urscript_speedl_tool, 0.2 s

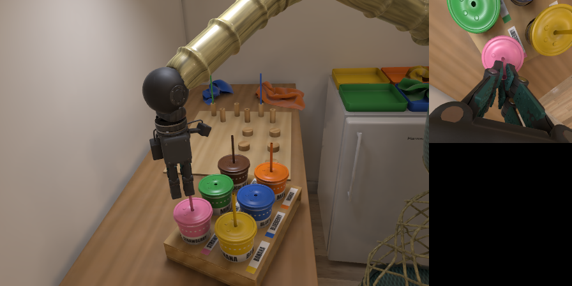R -108 435 572, 0 100 0, 26 0 -97, 5. Camera 1438, -4 49 87, 100 8 0

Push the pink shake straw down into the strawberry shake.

speedl(in_tool([0.000, 0.000, 0.000, 0.00, 0.00, 0.00]), a=5)
rq_move(179)
